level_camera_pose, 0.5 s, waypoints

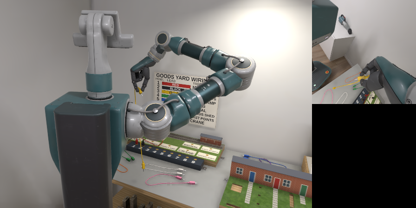R -63 245 987, 1 100 -3, -100 1 5, 0, tips 11 36 124, 20 55 126, 7 45 63, -10 43 55, -22 42 51. Camera 675, 1 30 95, 100 -2 0
R484561497501600497400501505000t500500500i500500500m500500500r500500500l500500500

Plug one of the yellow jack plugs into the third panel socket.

R484594513497595531401500489000t510528488i501473486m500500501
